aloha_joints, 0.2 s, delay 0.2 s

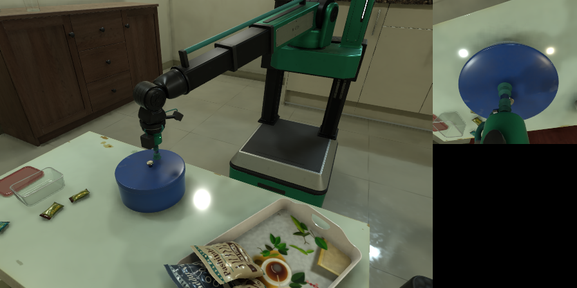R joints 19 78 156 159 0 -78 -19, 787 -250 102, 0 0 -100, 0 100 0, 40. Torso joints 377. Camera 1283 194 548, -76 -38 -52, -46 89 2
[0.328, 1.366, 0.156, 0.159, 0.004, -1.365, -0.329, 1.00, 0.377]

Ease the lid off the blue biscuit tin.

[0.336, 1.373, 0.147, 0.150, 0.004, -1.373, -0.337, 1.00, 0.377]
